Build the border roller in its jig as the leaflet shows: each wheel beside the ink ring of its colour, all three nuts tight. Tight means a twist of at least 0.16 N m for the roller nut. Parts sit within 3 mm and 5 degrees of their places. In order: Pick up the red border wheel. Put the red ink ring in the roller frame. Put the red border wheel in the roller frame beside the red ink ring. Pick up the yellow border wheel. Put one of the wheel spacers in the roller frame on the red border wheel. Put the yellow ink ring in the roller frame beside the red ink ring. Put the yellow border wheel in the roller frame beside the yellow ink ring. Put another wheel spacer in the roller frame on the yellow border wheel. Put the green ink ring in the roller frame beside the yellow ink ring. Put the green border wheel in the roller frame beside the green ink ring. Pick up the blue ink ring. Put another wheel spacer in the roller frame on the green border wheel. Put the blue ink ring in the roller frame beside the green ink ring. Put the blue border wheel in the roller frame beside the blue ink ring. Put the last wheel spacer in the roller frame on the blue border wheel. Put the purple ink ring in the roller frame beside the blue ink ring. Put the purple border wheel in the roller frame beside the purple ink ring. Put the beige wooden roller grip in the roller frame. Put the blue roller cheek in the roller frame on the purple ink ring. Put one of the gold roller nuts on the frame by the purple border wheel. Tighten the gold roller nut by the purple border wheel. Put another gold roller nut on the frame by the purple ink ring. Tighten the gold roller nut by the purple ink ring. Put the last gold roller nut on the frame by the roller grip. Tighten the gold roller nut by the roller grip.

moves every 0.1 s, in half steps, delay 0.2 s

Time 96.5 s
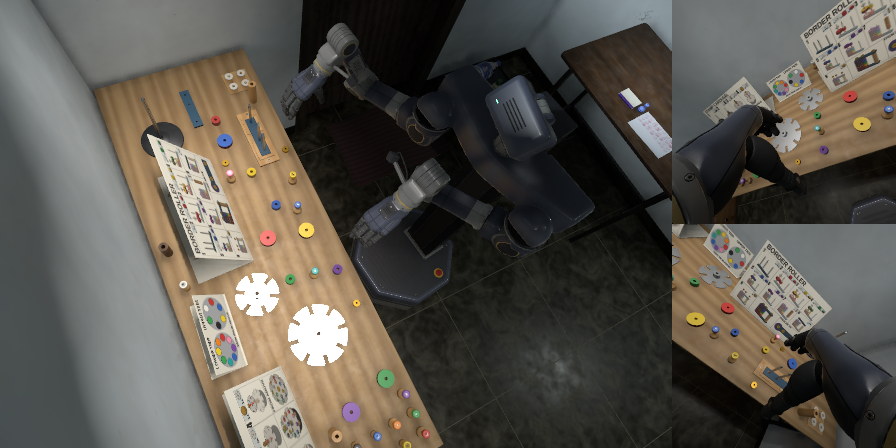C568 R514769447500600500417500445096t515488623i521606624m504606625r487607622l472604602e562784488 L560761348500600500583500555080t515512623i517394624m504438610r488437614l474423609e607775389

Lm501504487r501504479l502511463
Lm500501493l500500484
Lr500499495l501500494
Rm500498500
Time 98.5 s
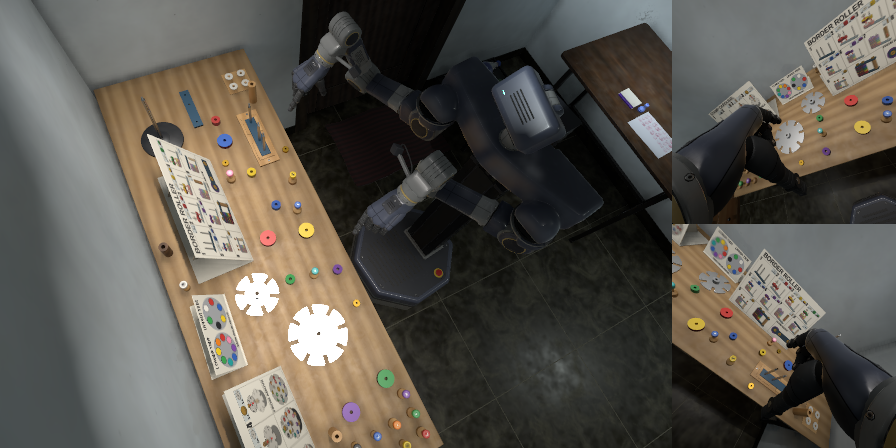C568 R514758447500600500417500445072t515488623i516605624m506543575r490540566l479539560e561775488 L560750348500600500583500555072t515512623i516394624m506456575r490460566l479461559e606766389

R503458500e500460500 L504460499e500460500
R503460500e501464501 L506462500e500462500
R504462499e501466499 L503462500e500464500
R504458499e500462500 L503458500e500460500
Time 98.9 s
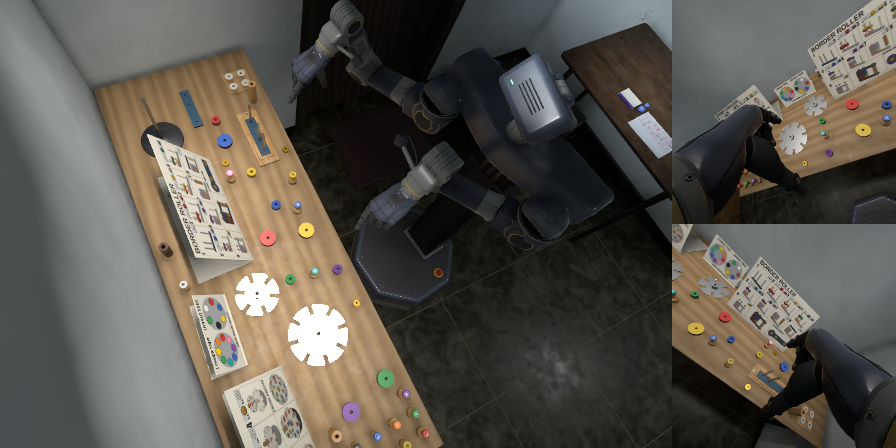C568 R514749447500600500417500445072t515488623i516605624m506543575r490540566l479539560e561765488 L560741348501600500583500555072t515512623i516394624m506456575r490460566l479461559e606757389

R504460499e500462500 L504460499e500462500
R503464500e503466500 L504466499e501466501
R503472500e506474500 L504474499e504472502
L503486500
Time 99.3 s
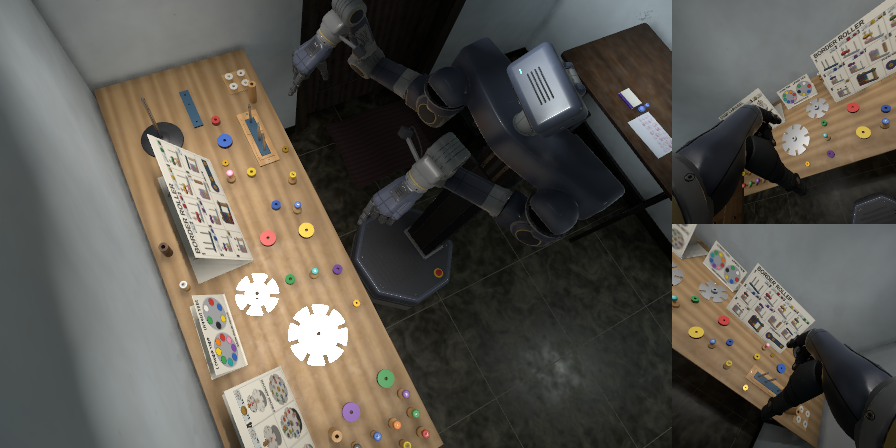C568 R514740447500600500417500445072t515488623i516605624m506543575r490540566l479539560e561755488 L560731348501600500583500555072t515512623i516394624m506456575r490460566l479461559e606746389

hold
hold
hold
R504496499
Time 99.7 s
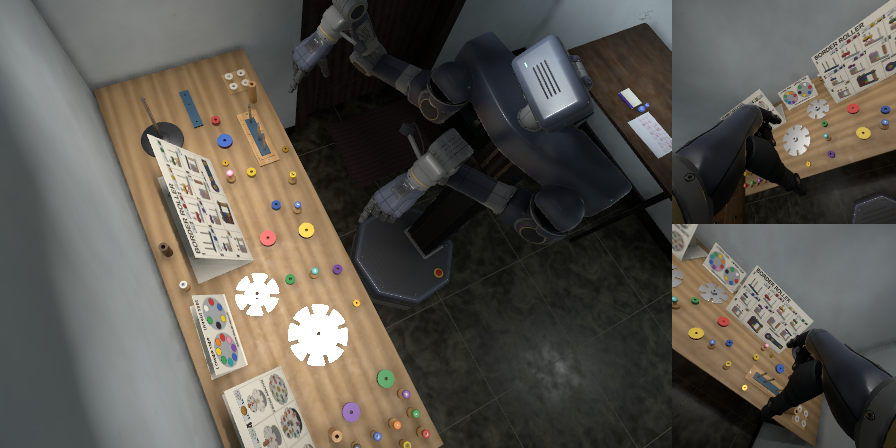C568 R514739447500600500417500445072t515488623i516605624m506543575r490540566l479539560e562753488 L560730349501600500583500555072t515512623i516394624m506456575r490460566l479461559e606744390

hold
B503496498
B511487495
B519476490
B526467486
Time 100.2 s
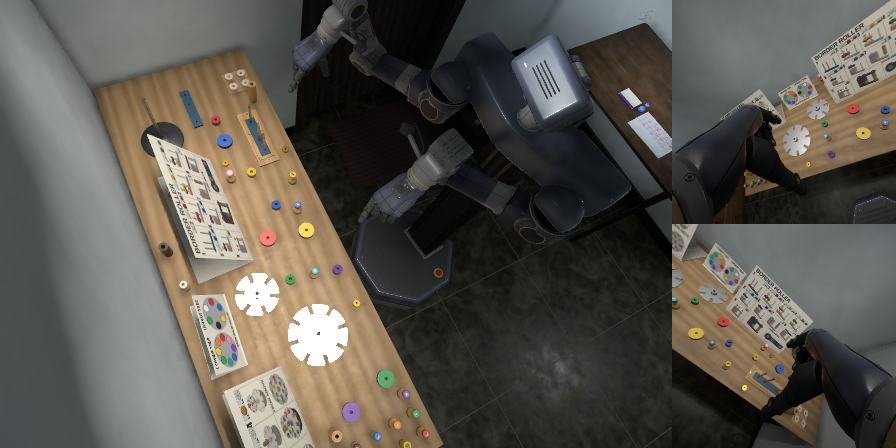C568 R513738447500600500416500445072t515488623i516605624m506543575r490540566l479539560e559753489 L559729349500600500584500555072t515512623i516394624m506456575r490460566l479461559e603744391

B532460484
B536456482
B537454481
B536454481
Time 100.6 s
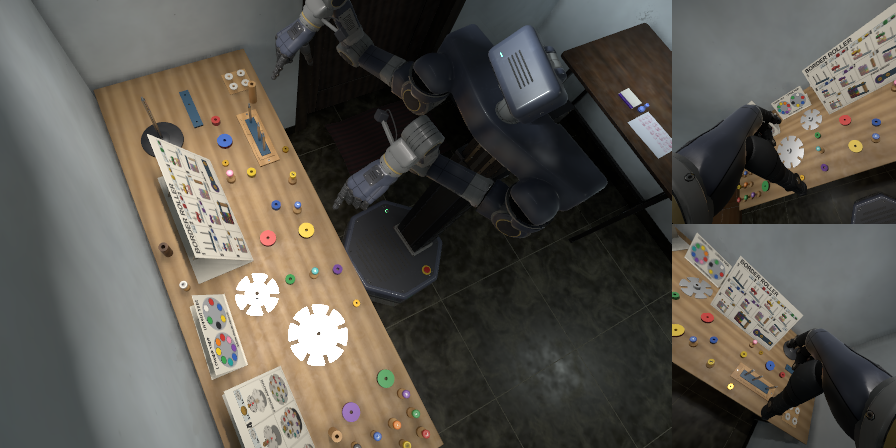C568 R499738458500600500414500448072t515488623i516605624m506543575r490540566l479539560e548753497 L541730358500600500586500552072t515512623i515394624m506456575r490460566l479461559e589744397

B534458483
B529464485
B523471488
B515481492
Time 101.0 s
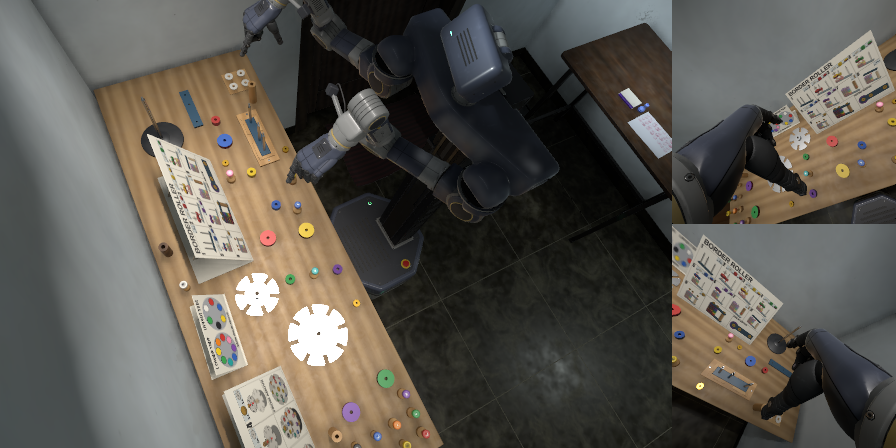C568 R475739477501600500411500454072t515488623i516605624m506543575r490540566l479539560e526753514 L510730375501600500589500546072t515512623i515394624m506456575r490460566l479461559e559744412

B507492496
hold
hold
hold
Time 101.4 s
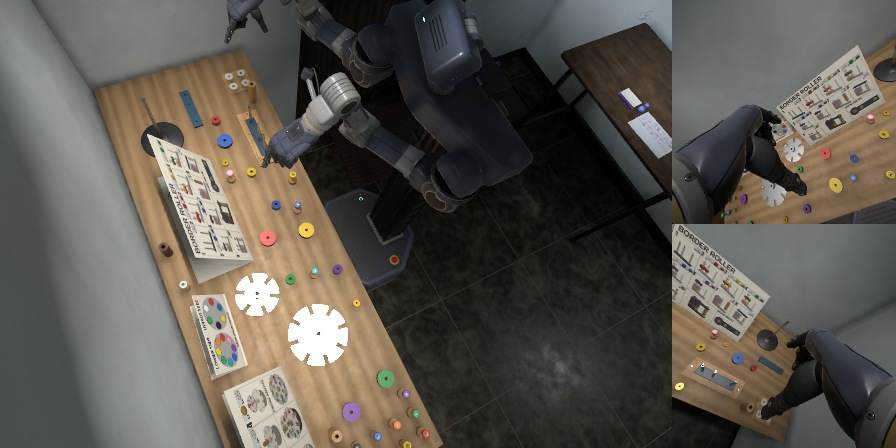C568 R468739484501600500410500456072t515488623i516605624m506543575r490540566l479539560e521753518 L501730381501600500590500544072t515512623i515394624m506456575r490460566l479461559e553744415

hold
hold
hold
hold
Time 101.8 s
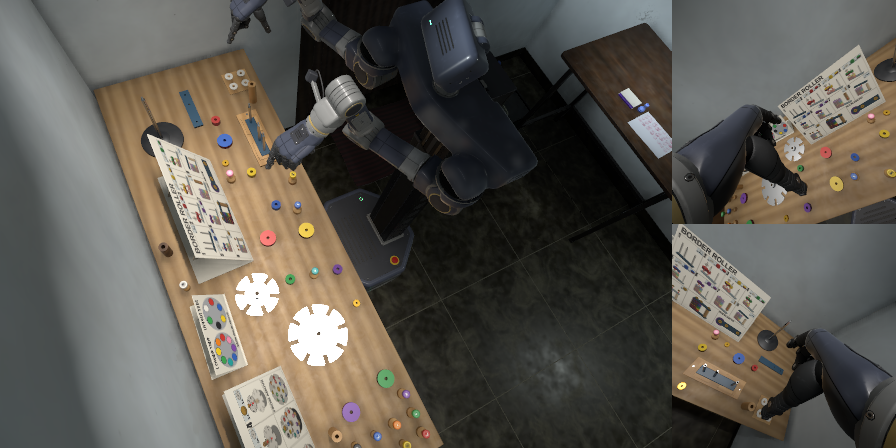C568 R469738483500600500410500456072t515488623i516605624m506543575r490540566l479539560e521753518 L502730380500600500590500544072t515512623i515394624m506456575r490460566l479461559e553744415

hold
L507498496
R503500500 L503500497
R493518504497506500500e518508508 L499522496504506502500e514506512
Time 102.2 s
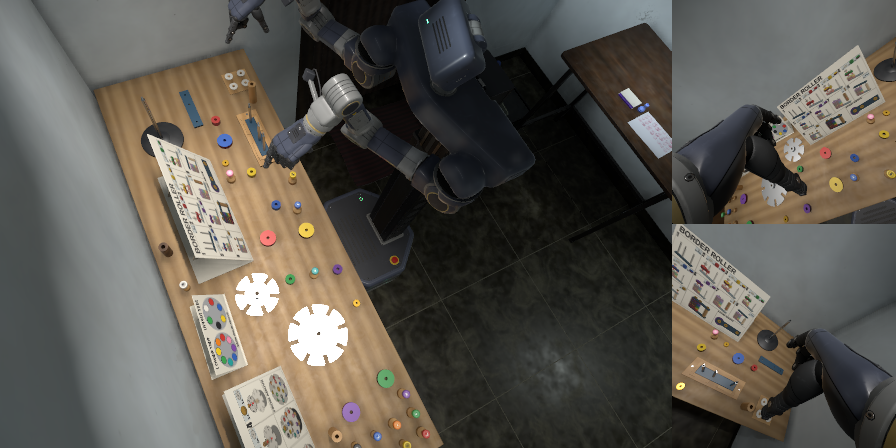C568 R469738483500600500410500456072t515488623i516605624m506543575r490540566l479539560e521753518 L502730380500600500590500544072t515512623i515394624m506456575r490460566l479461559e553744415

R483542505494514497500e538514517 L496548487508512503500e529512525
R477564505492522497500e545528513 L494572479511516506500e537514531
R474582502489528497500e538552497 L490592471514520506500e534518525
R473592500486530497500e531570480 L486602470515522505500e517530506
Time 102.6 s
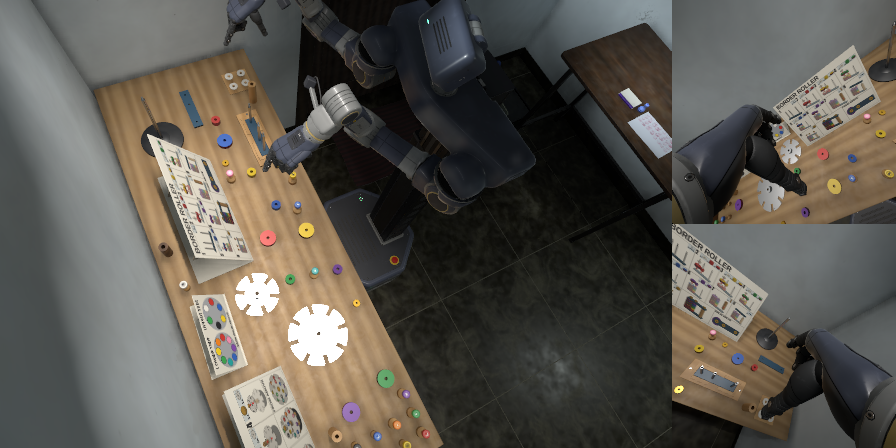C568 R466745484502600497407501462072t515488623i516605624m506543575r490540566l479539560e528757520 L501737378499600504592499539072t515512623i515394624m506456575r490460566l479461559e558746419

R469596499486530499500e528574471 L484602468515522505500e502540487
R468596497486530499500e524576461 L484602468515520505500e495542480
R468596494486530499500e520576451 L486602470515520505500e494540476
R466594493487532501500e522568450 L488602473515520505500e490538471
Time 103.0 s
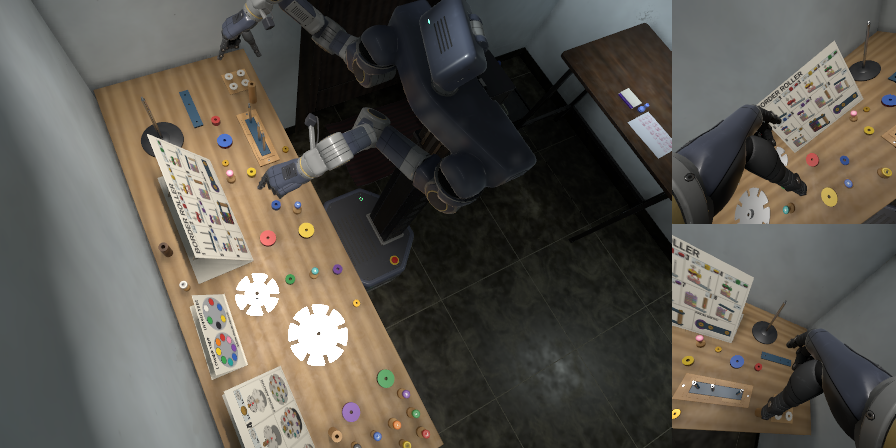C568 R458766484502599486401500484072t515488623i516605624m506543575r490540566l479539560e534773514 L497760372497599517597499522072t515512623i515394624m506456575r490460566l479461559e560754418

R463592496487532501500e523558454 L488602473517520504500e489538467
R462590497486532502500e520550454 L487604477515520502500e487536463
R459590497486532502500 L484604480513518502500
R459590494487530504500 L485604484513516502500
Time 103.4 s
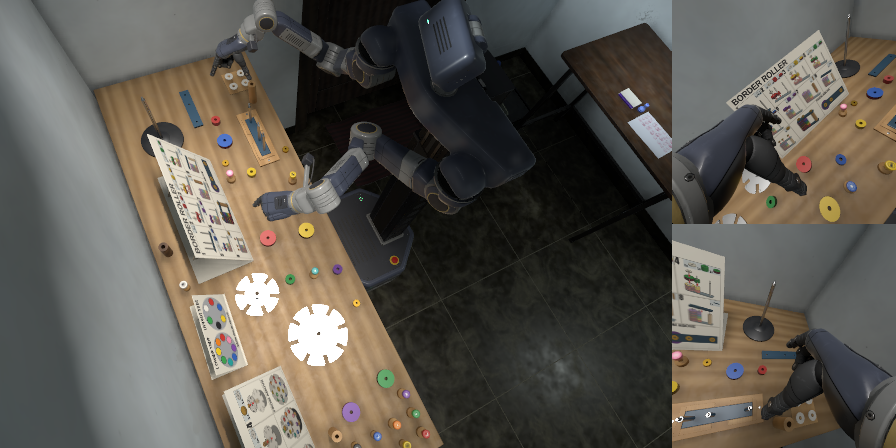C568 R451785482499597476400500505072t515488623i516606624m506543575r490540566l479539560e538783506 L494780368498596528600499509072t515512623i515394624m506456575r490460566l479461559e558760413

R461590493488530505500 L488604490511514500500
R466592493488528505500 L490606493508510500500
R470596495490522504500e517524462 L495606491507508502500
R478596496493518504500e515520469 L497604494506506500500
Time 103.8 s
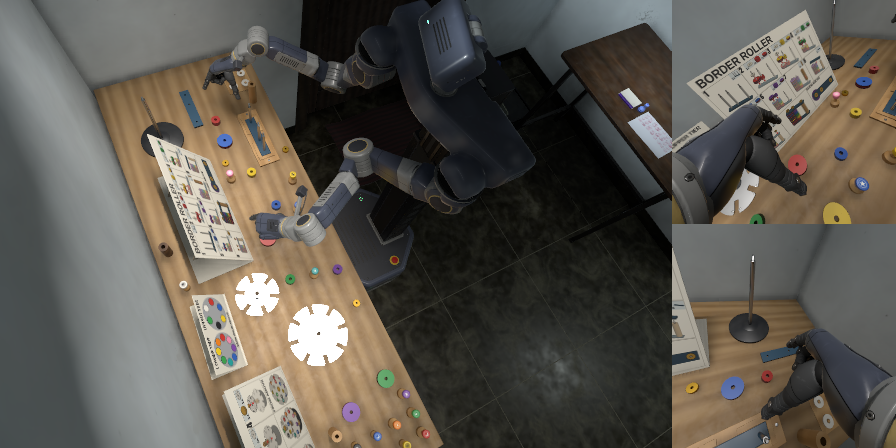C568 R440808481489593466405500531072t515488623i516606624m506543575r490540566l479539560e542795493 L490807364503593538600499494072t515512623i515394624m506456575r490460566l479461559e557771402

R482594495496516504500e513518469 L497600497504506502500
R489576497496510504500e508512476 L500580497
R496552498497506503500e505506485 L504556496500500500500
R500526500 L504530499500500500500
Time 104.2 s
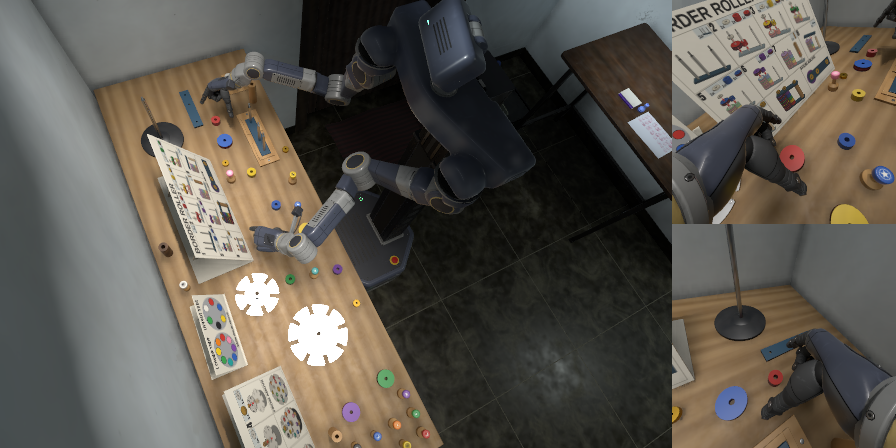C568 R434830479483591462410501543072t515488623i516606624m506543575r490540566l479539560e545798486 L489830363505591542599500489072t515512623i515394624m506456575r490460566l479461559e558778396

R501508499 L504510499
hold
L503498500
hold
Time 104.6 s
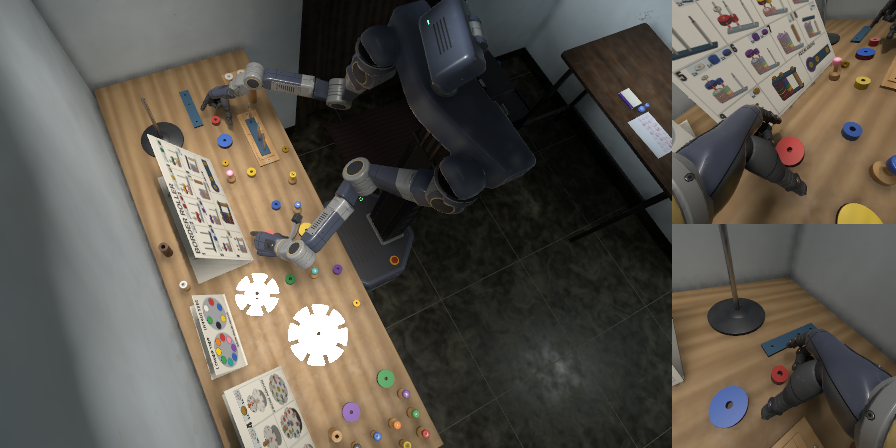C568 R434835479481591462410500544072t515488623i516606624m506543575r490540566l479539560e545799485 L489836363505591542599500489072t515512623i515394624m506456575r490460566l479461559e559779395

hold
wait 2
R503496500
R504496499 L504498499
R504496499
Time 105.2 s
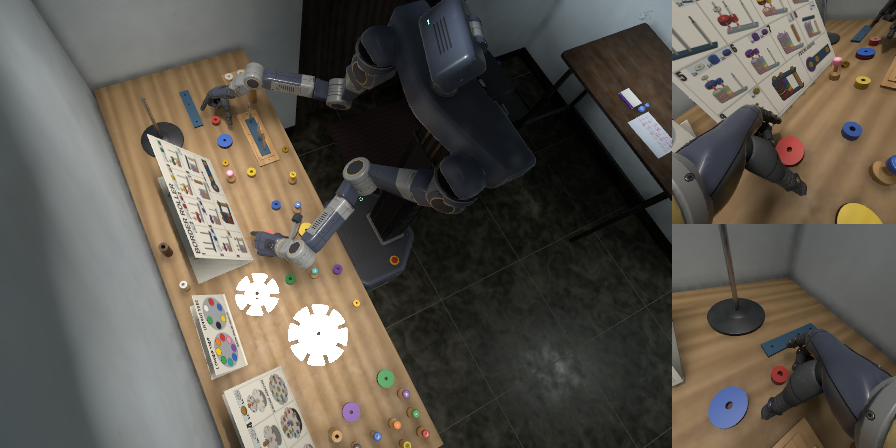C568 R434835479481591462410500544072t515488623i516606624m506543575r490540566l479539560e545799485 L489836363505591542599500489072t515512623i515394624m506456575r490460566l479461559e559779395

hold
L501498499
hold
Lt500494502i500506502
Lt500488501i500511501
Lt500489501i500512501
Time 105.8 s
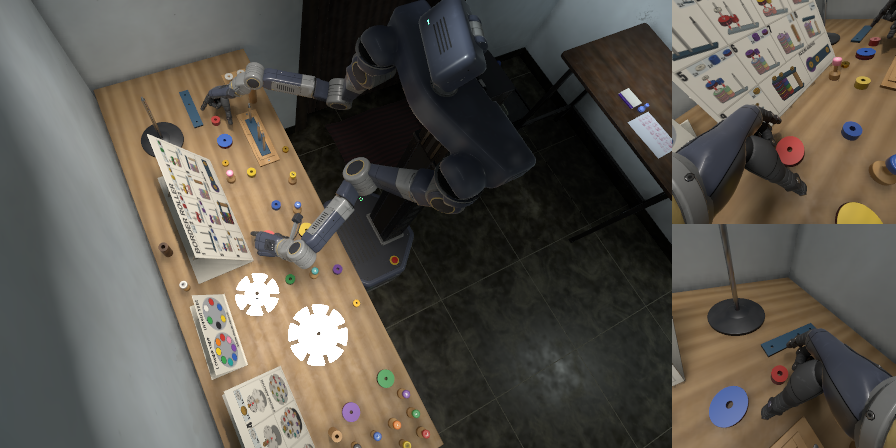C568 R434835479481591462410500544072t515488623i516606624m506543575r490540566l479539560e546799485 L489836363505591542599500489071t515512623i515395624m506456575r490460566l479461559e559779395

Lt500491500i500509500
Lt500491501i500509501m501500499r500500499
Lt500499500i500502500r500500499
Lt500493500i500507500m500500499
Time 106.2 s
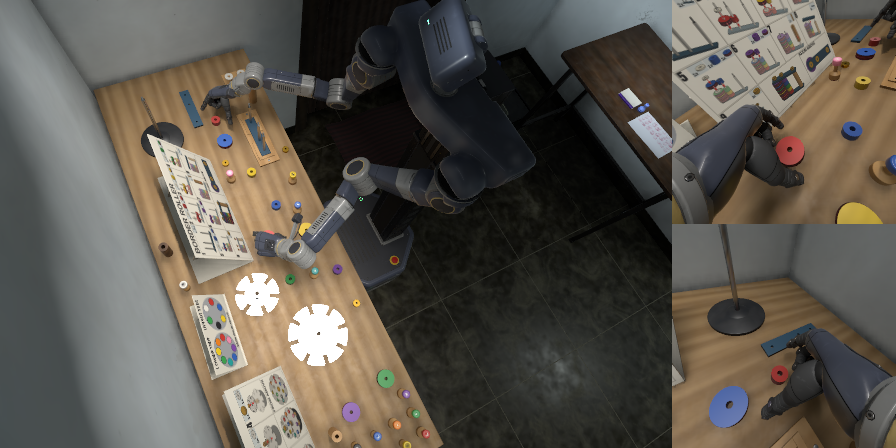C568 R434835479481591462410500544072t515488623i516606624m506543575r490540566l479539560e546799485 L489836363505591542599500489051t515499625i516408625m506456575r490460566l479461559e559779395

Lt501479499i501520499m500500497r500500498l500499498
Lt500501500i499500500m500500501r500500501l500500501
Lt499506499i499492499m500500501r500500501l500500501
Lt499512499
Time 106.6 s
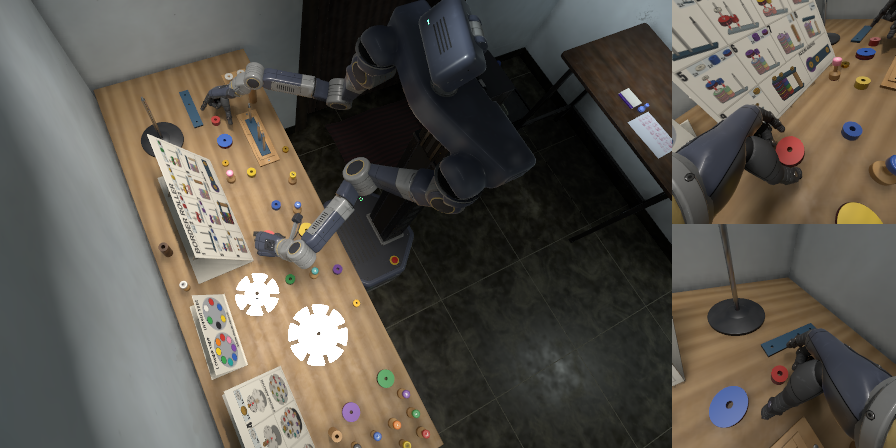C568 R434835479481591462410500544072t515488623i516606624m506543575r490540566l479539560e546799485 L489836363505591542599500489037t515490625i516418626m506456573r490460565l479461559e559779395

hold
L501504499i500499500
L497518503
L494530503
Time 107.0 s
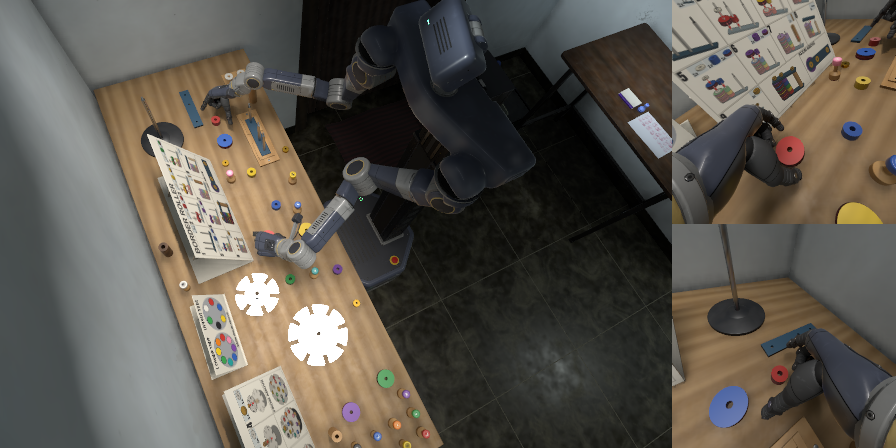C568 R434835479481591462410500544072t515488623i516606624m506543575r490540566l479539560e546799485 L489836363505591542599500489047t515496624i515411625m506456574r490460566l479461560e559779395

L497534500
L500526500500500500500
L503512500
hold
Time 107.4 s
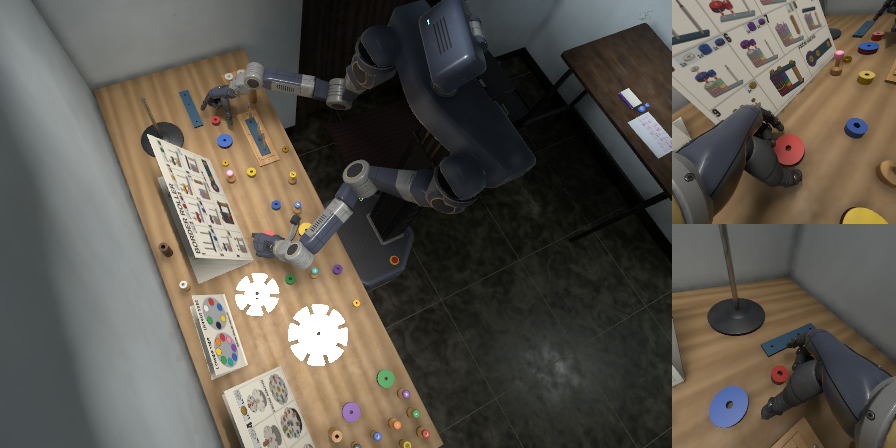C568 R434835479481591462410500544072t515488623i516606624m506543575r490540566l479539560e546799485 L488842363505591542599500489047t515496624i515411625m506456574r490460566l479461560e559781393

hold
hold
hold
L500502500t500492500i500508500
L501502501t500487500i500513500
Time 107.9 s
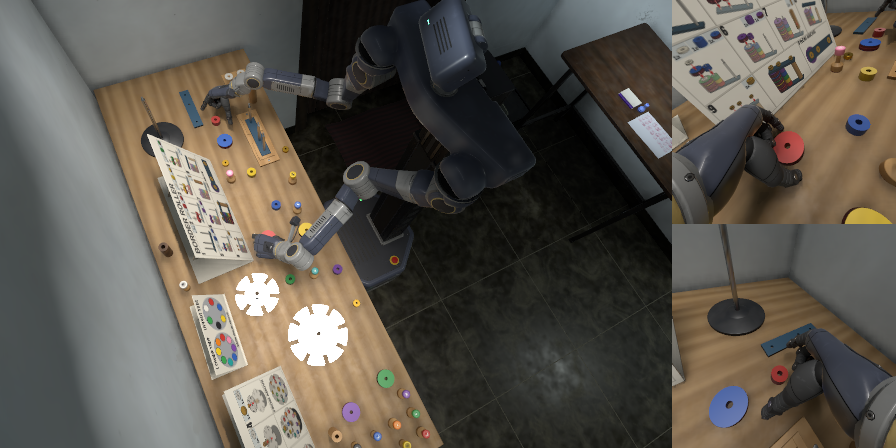C568 R434835479481591462410500544072t515488623i516606624m506543575r490540566l479539560e546799485 L488843364505591542599500489047t515496624i515411625m506456574r490460566l479461560e559781393

Lt500487500i500513500
L503500500t500498500i500502500
Lt501496500i501505500m500500498r500500498l500500499
Lt501493499i501507499m500500497r500500497l501500497
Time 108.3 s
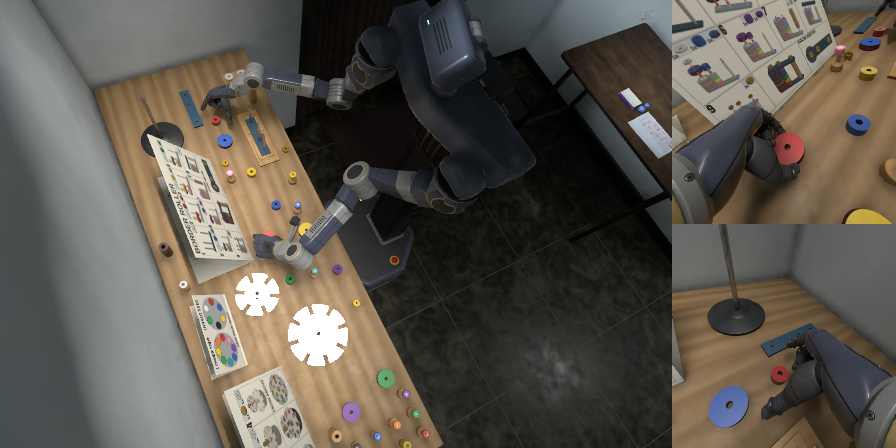C568 R434835479481591462410500544072t515488623i516606624m506543575r490540566l479539560e546799485 L488844364505591542599500489033t515487624i515421625m506456573r490460565l479461559e560781393

Lm500500497
Lt500490499i501509499m500500497r500500497l501499497
Lm500500497r500500497l501500497
Lm500500497
Lm500500497r500500497l500500498
hold
Lm500500497r500499497l500500498
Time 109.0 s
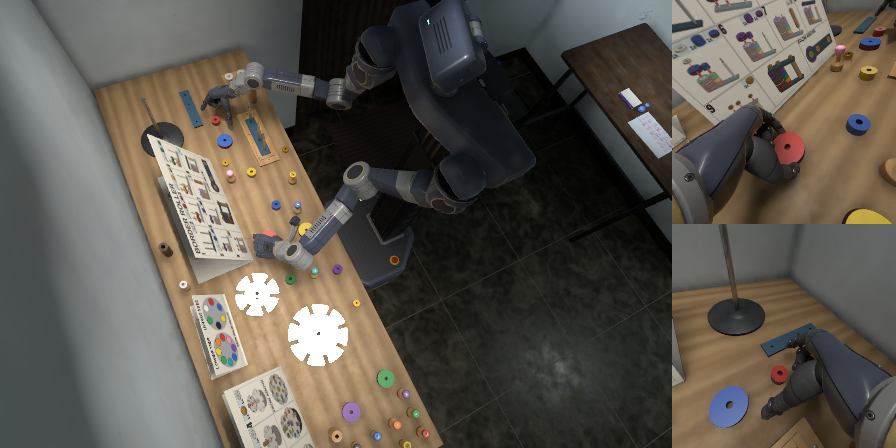C568 R434835479481591462410500544072t515488623i516606624m506543575r490540566l479539560e546799485 L488844364505591542599500489032t515486624i515422625m506456567r490460560l479461554e559781392

hold
R501496501 L503496500m500500497r500499498l500499498
R497488503 L503486500
R493484501 L503478500
R496498501 L501484499m500499499r499499499l500499499
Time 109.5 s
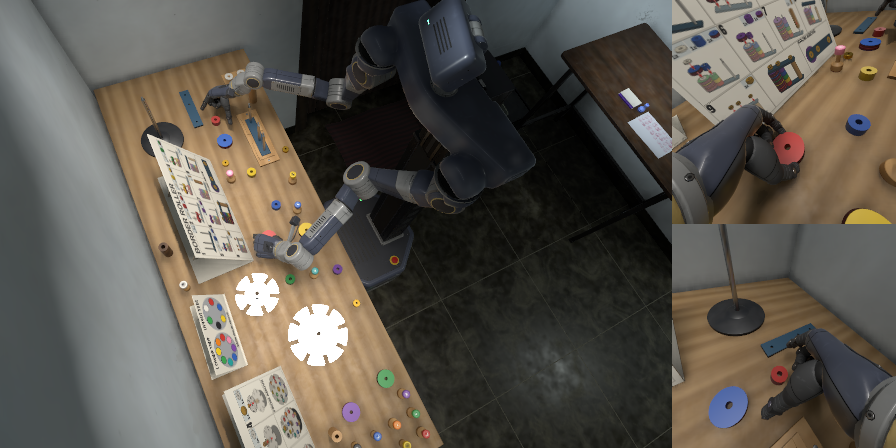C568 R433834479481591462410500545072t515488623i516606624m506543575r490540566l479539560e545798486 L488843364505591542599500489032t515486624i515422625m506456564r490459557l479460552e560781393

R501512501
R501510499
Lr500498499l500499500
hold
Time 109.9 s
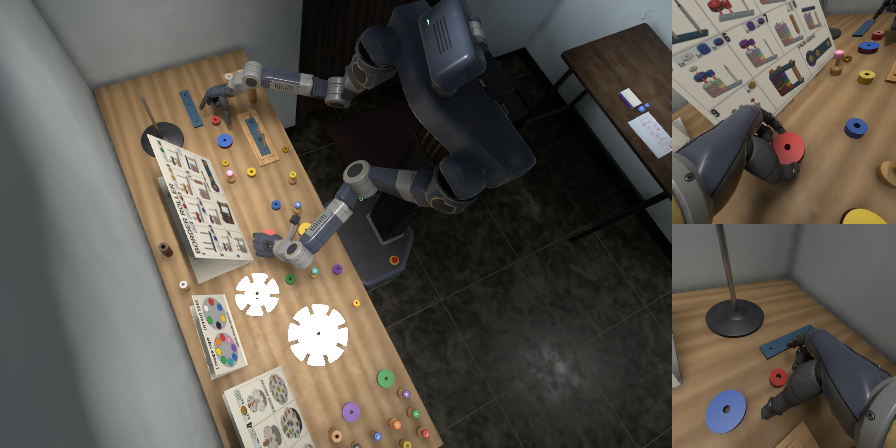C568 R432835480481591462410500544072t515488623i516606624m506543575r490540566l479539560e544798486 L488841364505591542599500489032t515486624i515422625m506455563r490458556l478459551e559781393

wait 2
Rt500508501i500492501
R503498500t500512501i500489501
Rt500512501i500488501
Rt500512500i500487500
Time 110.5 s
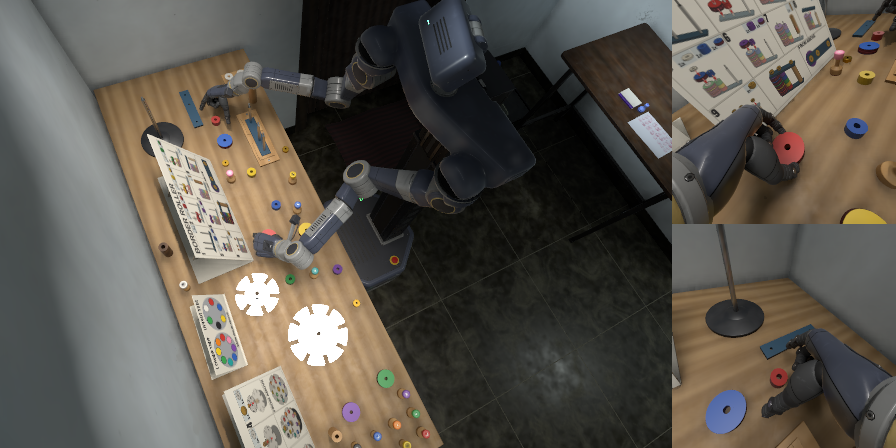C568 R432835480481591462410500544065t515492624i516600625m506543575r490540566l479539560e544798486 L488841364505591542599500489032t515486624i515422625m506455563r490457556l478458551e559780393

Rt500513500i500486500
Rt500513500i500488500
Rt500507500i500494500m500500499l500500499
Rt501520498i501481498m500500497r500500498l500500498
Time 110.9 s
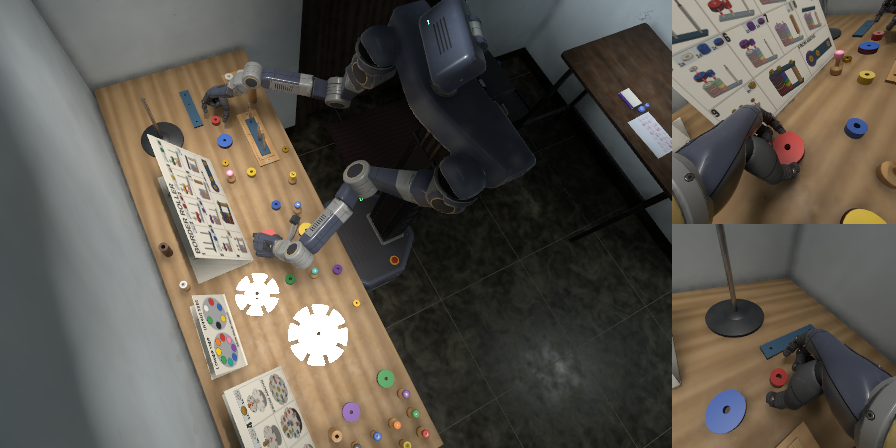C568 R432835480481591462410500544040t515508624i516583625m506543575r490540566l479539560e544798486 L488841364505591542599500489032t515486624i515422625m506455563r490457556l478458551e559780393

Rt500499500i500499500m501500500r500501500l500500499
Rt501516497i501485497m500500499r500500499l500500499
R503504500t499494501i499508501m500500502r500500501l500500501
R503516500m500500501
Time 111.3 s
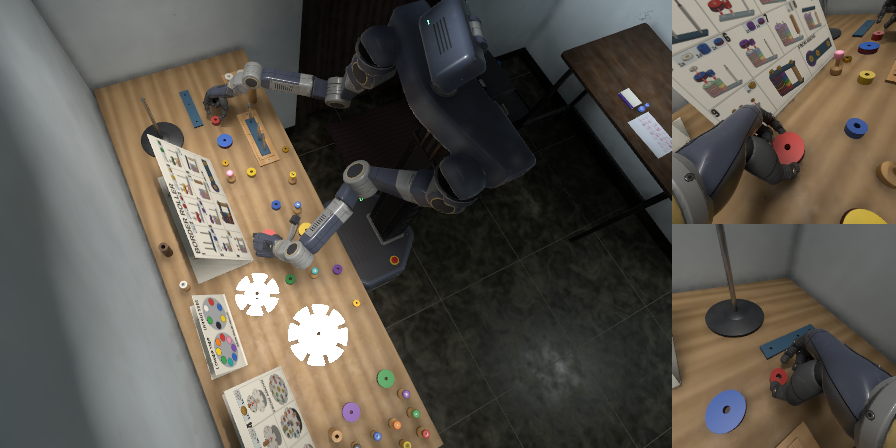C568 R432835480481591462410500544023t516520624i516572625m506543573r490540566l479539559e544798486 L488841364505591542599500489032t515486624i515422625m506455563r490457556l478458551e559780393

R503524500t499491501
R503526500
R503526500
R501522499 Lt501491499i500509499
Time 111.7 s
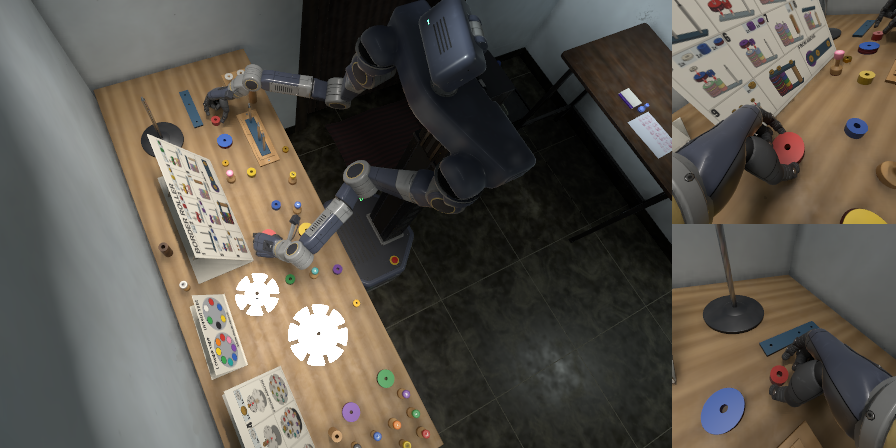C568 R432840480481591462410500544030t515516624i515578626m506543574r490540566l479539559e545798485 L488841364505591542599500489032t515486624i515422625m506455563r490457556l478458551e559780393

R503516500
hold
hold
hold
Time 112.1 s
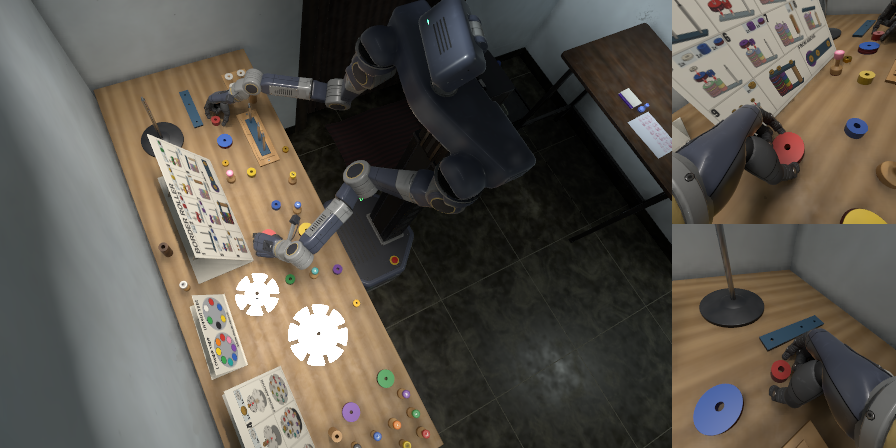C568 R432844480481591462410500544031t515515624i515578626m506543574r490540566l479539559e545799485 L488841364505591542599500489032t515486624i515422625m506455563r490457556l478458551e559780393

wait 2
R503498497t500509500i500491500
R502496496t500513500i500488500
Rt500512500i500487500
Rt500503499i500496499m500500499
Rt501505499i501493498m500500497r500500497l500500498
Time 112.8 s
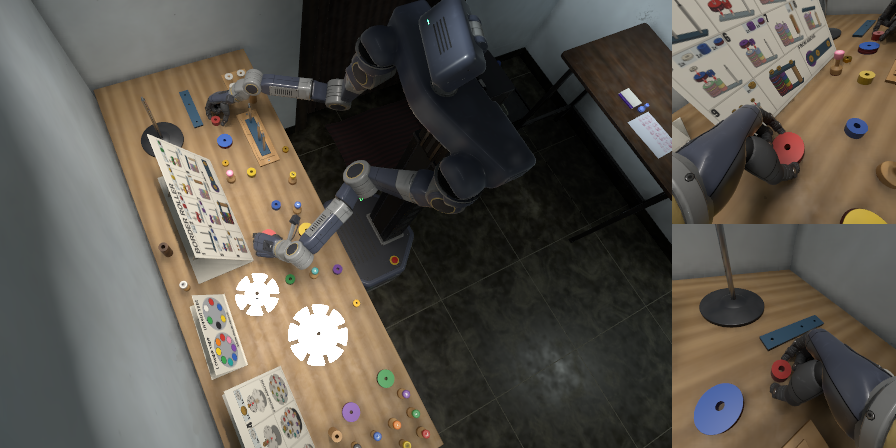C568 R432844480481591462410500544020t515522624i515571626m506543574r490540566l479539559e545799484 L488841364505591542599500489032t515486624i515422625m506455563r490457556l478458551e559780393

Rt501506498i501494498l501500497
Rt501508499i501493499m500500497r500500497
Rm500500497r500500497l501501497
Rm500500497r500500497
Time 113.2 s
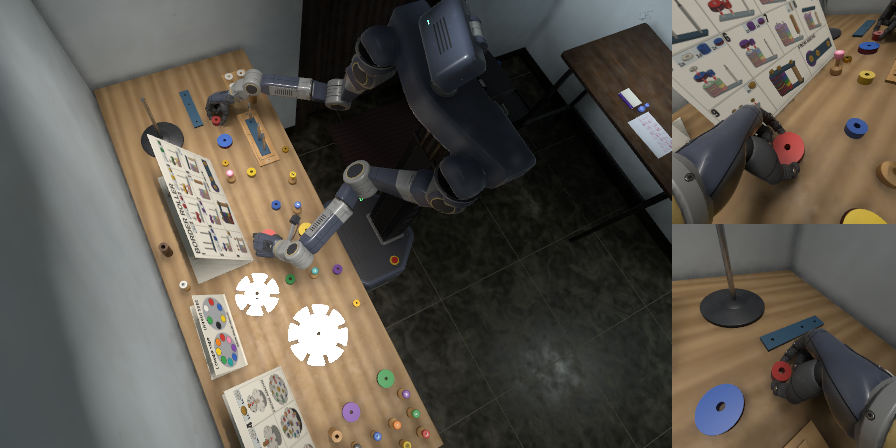C568 R432844480481591462410500544017t515524624i515568625m507543572r490540564l479539557e545799484 L488841364505591542599500489032t515486624i515422625m506455563r490457556l478458551e559780393

Rm500500497r500500497l500500498
Rm500500497r500500497l500500498
hold
Rm500500497r500501498l500501498
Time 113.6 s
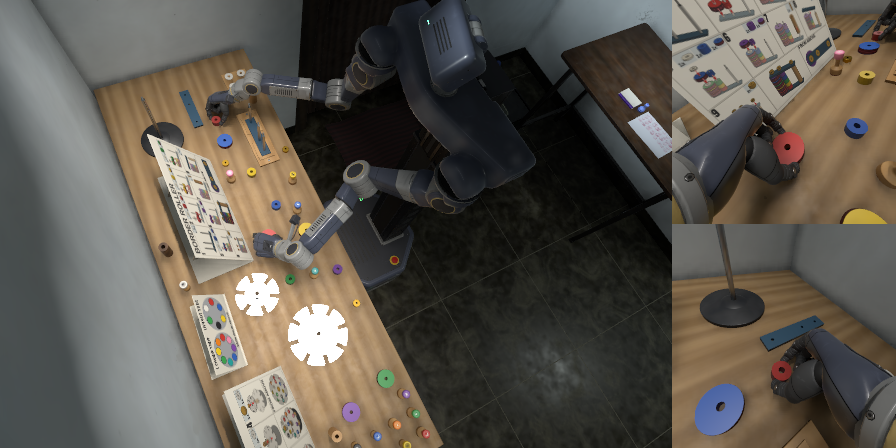C568 R432844480481591462410500544016t515525624i515568626m507544567r490540560l479540554e545799484 L488841364505591542599500489032t515486624i515422625m506455563r490457556l478458551e559780393

hold
R503494500
R509472498501502501500m500501499r499502499l500501500
R516446496501504501500e511502500
R531424496500510500500e519506497 L504498499
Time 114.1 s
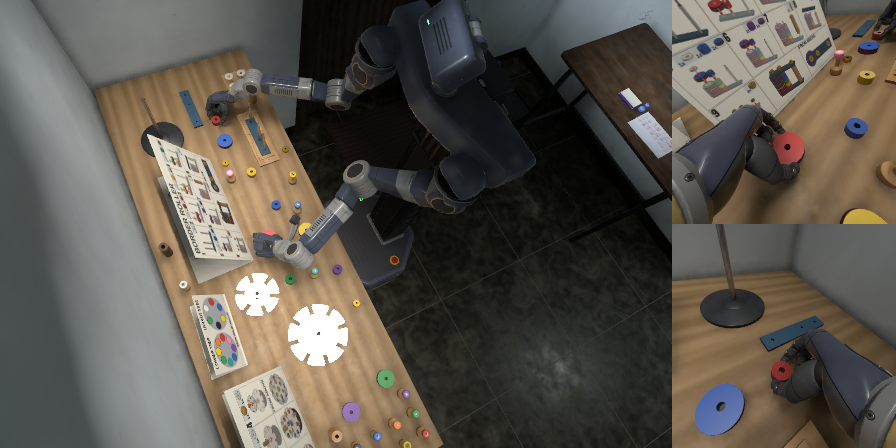C568 R433841480481591462411500545016t515525624i515568626m507544564r490541558l478541552e545799484 L488841364505591542599500489032t515486624i515422625m506455563r490457556l478458551e559780393

R546414493499514499500
R560414483500518500500
R572422472500524500500 Lt499491499
R581436464500528500500
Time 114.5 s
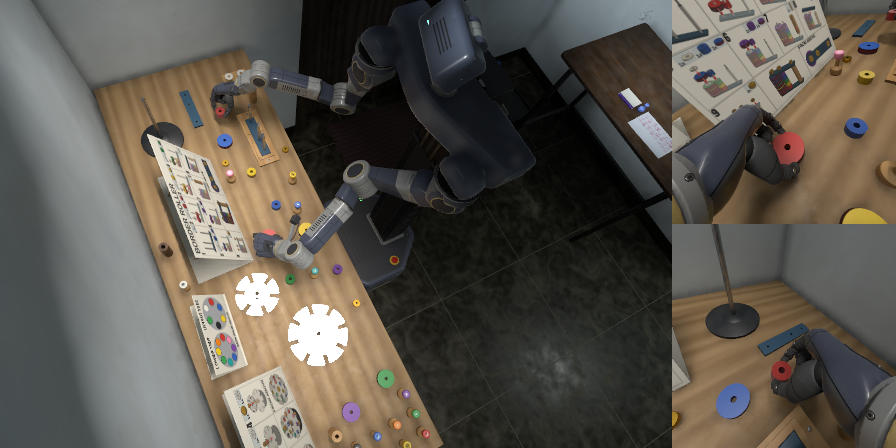C568 R442824478477591465416499554017t515525624i515568626m507545564r490542557l478542552e552802479 L488841364505591542599500489032t515486624i515422625m506455563r490457556l478458551e559781393

R584450455499532499500
R587456450499532499500
R590458450501528499500
R584466455501526499500
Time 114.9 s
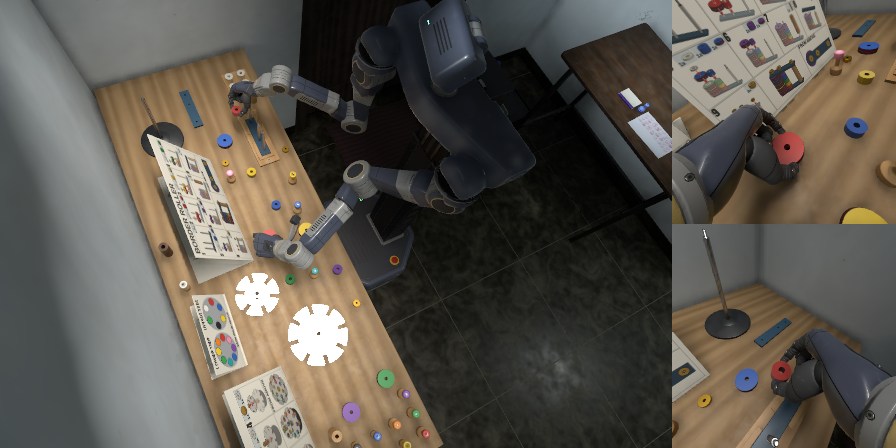C568 R460811469469590471431499572017t515525624i515568626m507545564r490542557l478542552e563805462 L488841364505591542599500489032t514486624i515422625m506455563r490457556l478458551e559781393

R570480460499522499500
R546502474499514499500e543486441
R523520487499508499500
R510516496
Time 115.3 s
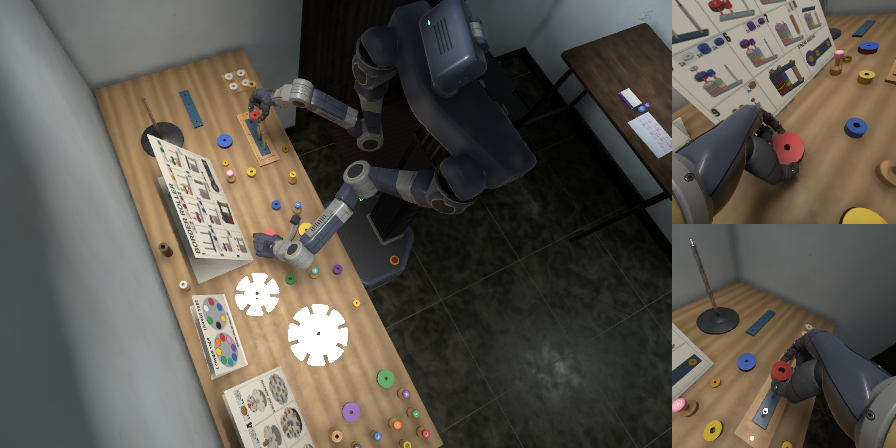C568 R474807461464590476444500583017t515525624i515568626m507545564r490542557l478542552e574803446 L488841364505591542599500489032t514486624i515422625m506455563r490457556l478458551e559781393

R504506499501500499500
hold
hold
hold
